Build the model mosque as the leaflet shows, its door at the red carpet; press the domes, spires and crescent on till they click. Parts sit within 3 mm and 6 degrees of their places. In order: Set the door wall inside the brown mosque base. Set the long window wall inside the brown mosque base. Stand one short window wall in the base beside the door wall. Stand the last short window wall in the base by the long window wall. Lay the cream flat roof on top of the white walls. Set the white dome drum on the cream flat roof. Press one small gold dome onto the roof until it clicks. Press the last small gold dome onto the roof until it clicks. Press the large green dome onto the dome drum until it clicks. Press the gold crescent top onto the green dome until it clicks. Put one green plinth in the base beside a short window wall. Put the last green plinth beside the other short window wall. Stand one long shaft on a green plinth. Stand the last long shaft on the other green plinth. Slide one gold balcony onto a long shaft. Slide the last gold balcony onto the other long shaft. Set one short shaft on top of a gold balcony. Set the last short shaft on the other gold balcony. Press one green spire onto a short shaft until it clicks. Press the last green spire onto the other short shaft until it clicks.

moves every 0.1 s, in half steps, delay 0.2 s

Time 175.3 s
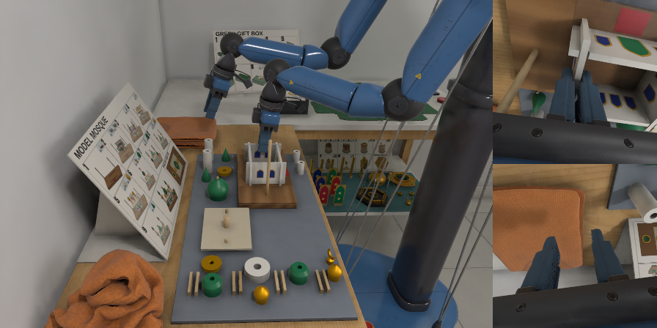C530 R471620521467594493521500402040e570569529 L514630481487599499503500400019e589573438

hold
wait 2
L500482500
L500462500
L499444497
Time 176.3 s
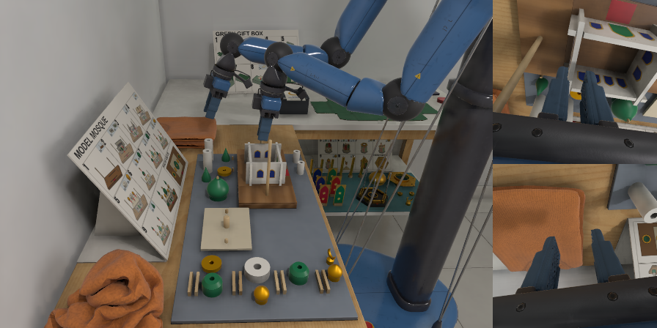C530 R471620521467594493521500402040e570569529 L512617477486599499503500400019e589573437

L469492403
L467500402499500502500
L467506402
L467514404
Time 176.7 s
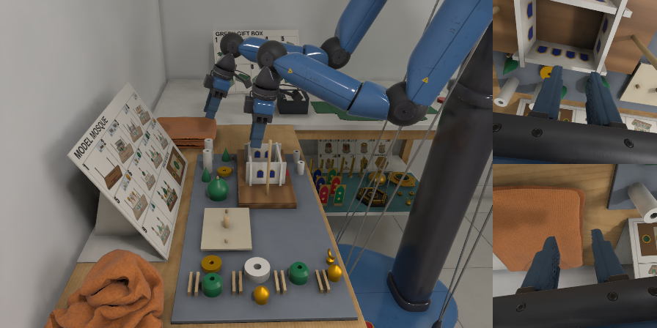C530 R471620521467594493521500402040e570569529 L506615457486599500503500400031e588574431

L469522405499500502500
L468530407499500504500
L469536409
L469538409
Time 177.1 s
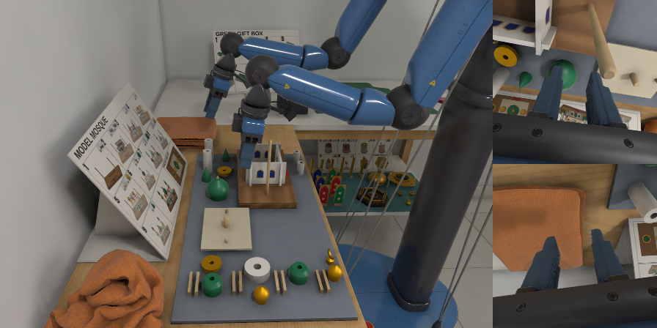C530 R471620521467594493521500402040e570569529 L498621433484599500503500400031e587574426

L471540412
L474538421499500502500
L478534434
L484524453
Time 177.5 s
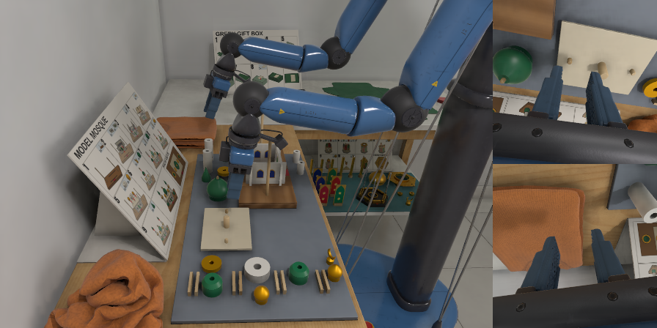C530 R471620521467594493521500402040e570569529 L492629416484599500503500400031e582572421

L491514472
L498506489
hold
hold
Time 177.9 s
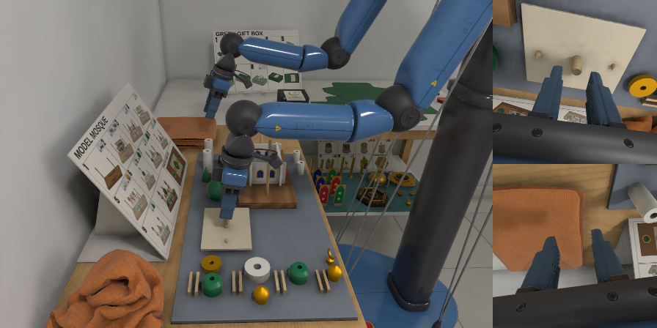C530 R471620521467594493521500402040e570569529 L490633409484599500503500400031e579571419

L500500500499500502500
L500500500
hold
L500500500
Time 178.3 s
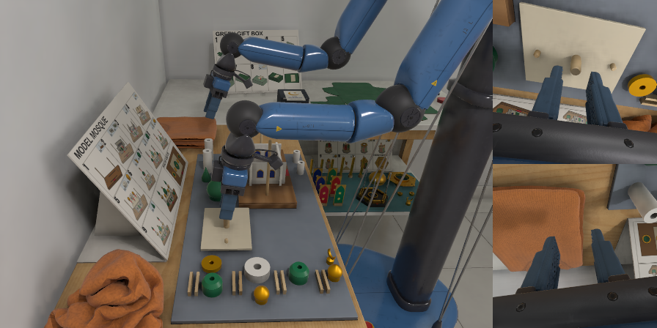C530 R471620521467594493521500402040e570569529 L490633409483598499503500400031e580572419

L500510500
L500520500
L502528501
L500530500500498500500
L500524500
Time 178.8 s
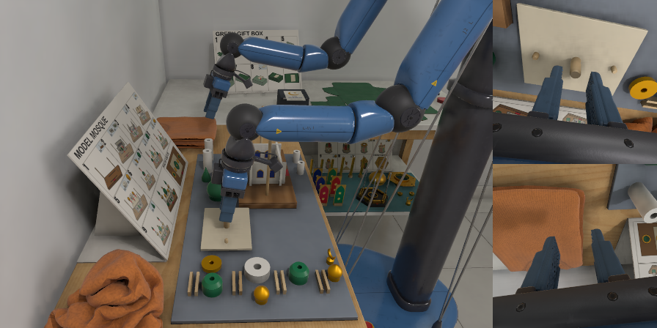C530 R471620521467594493521500402040e570569529 L490637409483598499503500400031e579572419

L500514500500500500469
L500506500
L500504500
hold
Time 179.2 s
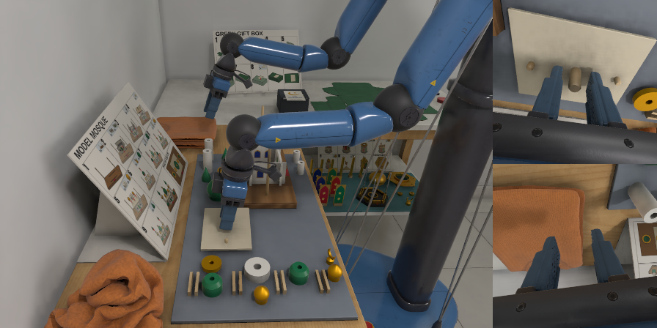C530 R471620521467594493521500402040e570569529 L490641409483599499504500400031e579571419

hold
hold
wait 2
L500478500
L500454500
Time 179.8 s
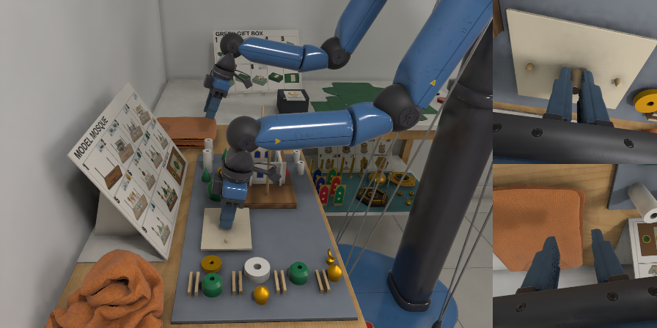C530 R471620521467594493521500402040e570569529 L490641409483599499504500400013e579571419

L499426502
L501406503
L501400504
L496408511500500500500
